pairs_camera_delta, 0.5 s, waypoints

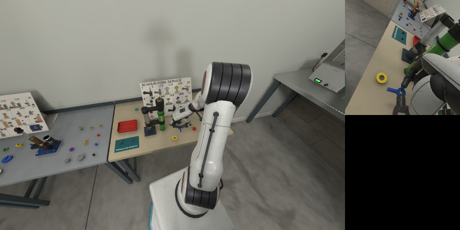R 51 93 870, 0 68 73, -100 -1 1, 8, tips 25 45 155, 25 85 157, 9 64 89, -14 61 80, -31 60 73. Base. Head -23 48. Camera 1521, 0 -67 -74

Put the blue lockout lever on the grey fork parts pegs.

position x=+2 y=+36 z=+39 rotation rx=+0.7 ry=+0.1 rz=+0.0 grip=-8 thumb thumb_x=+1 thumb_y=+6 thumb_z=-3 index index_x=+1 index_y=-6 index_z=-2 middle middle_x=+0 middle_y=+0 middle_z=+0 ring ring_x=+0 ring_y=-1 ring_z=+0 little little_x=+1 little_y=+0 little_z=+0 | base forward=+0 left=+0 turn_left=+0.0
